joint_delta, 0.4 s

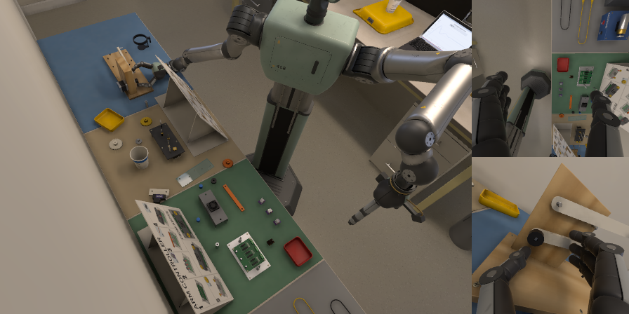R joints -34 12 72 56 -32 47 64, 79 -774 925, 76 -65 0, -50 -58 64, 61, tips 0 -41 145, 23 38 147, 0 38 146, -23 38 146. L joints 144 35 -144 85 -78 43 -96, 560 363 1327, 0 0 -100, 77 -63 0, 126, tips 0 76 145, 23 -74 147, 0 -74 147, -23 -74 147. Torso joints 899. Base. Camera 1077 73 2160, -52 -14 -84, -38 92 8

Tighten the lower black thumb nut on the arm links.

R464494494560467458515499t500501500i500500500m500500500r500500500 L501500500501500500501500 B500500500
